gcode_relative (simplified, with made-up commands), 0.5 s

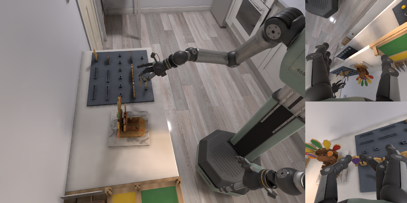R 555 -568 193, 83 -31 -46, -46 -86 -23, 18, tips 0 -20 145, 23 78 145, 0 16 146, -23 78 145. L 504 84 184, 10 -41 -91, 97 24 0, 126, tips 0 76 145, 23 -74 147, 0 -74 147, -23 -74 147. Base. Camera 909 57 954, -34 -48 -81, -85 53 4

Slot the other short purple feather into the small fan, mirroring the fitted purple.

T1 G91 G1 X66.5 Y71.5 Z7.0 A4.4 B-2.6 C-1.3 S2.5
T2 G91 G1 X0.0 Y0.3 Z0.0
